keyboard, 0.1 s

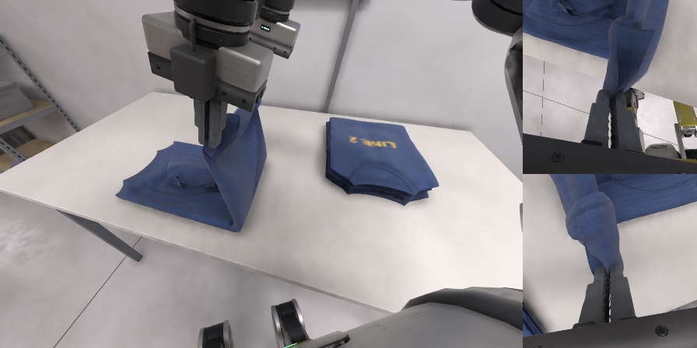R -10 142 442, -22 96 15, -93 -26 25, 4. L -73 141 213, -25 97 7, 93 26 -27, 5. Base. Head -14 46. Camera 404, 0 72 70, 100 0 0

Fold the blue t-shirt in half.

R> a12 f8 w4 x4 L> a11 f8 w4 x5
